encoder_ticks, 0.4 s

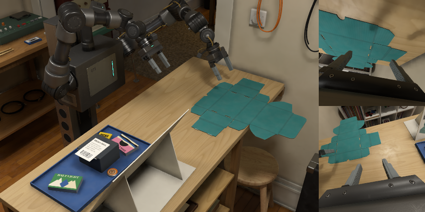R joints 163 -4 -120 100 -53 24 -166, 513 2 1055, 69 0 -72, 0 -100 0, 59. L joints 134 31 -123 84 -63 12 143, 683 301 943, 55 -1 -83, 1 100 0, 110. Torso joints 455. Base. Camera 1380 -1245 1879, -48 67 -56, 82 57 -1
3905,2001,680,3191,1443,2316,165,59,3569,2397,652,3006,1330,2180,3676,110,455,0,0,2048

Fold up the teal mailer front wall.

3891,2009,733,3255,1413,2307,221,42,3486,2333,636,2851,1394,2181,3615,110,456,0,0,2048
